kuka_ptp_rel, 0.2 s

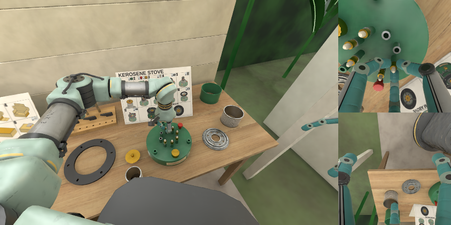R joints 113 75 -96 117 -123 127 88, 378 -401 298, 0 0 -100, 1 100 0, 142, tips 0 -82 147, 71 41 147, -71 41 147. L joints 83 27 -96 95 -127 98 132, 509 113 100, 0 0 -100, -5 100 0, 13, tips 0 12 146, 13 -8 146, -14 -8 146. Torso joints 404. Base. Camera 105 14 640, 68 14 -72, 20 -98 0

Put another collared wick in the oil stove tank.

L: PTP_REL {A1 1.01, A2 0.14, A3 0.24, A4 0.53, A5 0.52, A6 0.86, A7 -0.15}
L: GRIP(21.7)
L: SET_thumb({thumb_x 0.0, thumb_y 4.7, thumb_z -0.1})
L: SET_index({index_x 1.0, index_y -0.1, index_z 0.4})
L: SET_middle({middle_x -1.5, middle_y -0.3, middle_z 0.7})
